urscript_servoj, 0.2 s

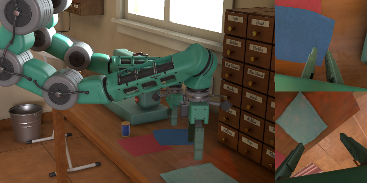R joints 9 -21 75 55 126 141 117, 456 -307 170, 0 0 -100, 0 -100 0, 104. L joints -3 -24 72 41 145 109 -27, 455 215 29, 0 0 -100, -9 100 0, 22. Torso joints 397. Base. Camera 266 -1377 659, 3 96 -29, 100 -3 0
servoj([0.1538, -0.3745, 1.3131, 0.9670, 2.1933, 2.4523, 2.0399]) # right
rq_move(0) # right
servoj([-0.0463, -0.4157, 1.2579, 0.7191, 2.5308, 1.9026, -0.4771]) # left
rq_move(200) # left
set_torso([0.397])
set_base([0.000, 0.000, 0.0000])

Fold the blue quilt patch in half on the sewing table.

servoj([-0.0419, -0.4115, 1.2473, 0.7179, 2.5360, 1.8921, -0.4677]) # left
set_base([0.000, 0.000, 0.0003])
